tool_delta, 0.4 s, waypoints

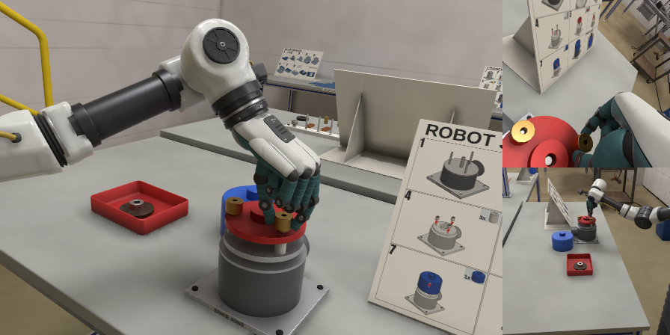R 60 234 477, 0 100 0, 92 0 -40, 9, tips 15 31 124, 16 64 125, 7 45 62, -11 42 56, -22 42 51. Base. Camera 387, 3 33 94, 100 -8 0

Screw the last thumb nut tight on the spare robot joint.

R499499499500500500504t500496500i500504500m500500500r500500500l501499501 B500500500
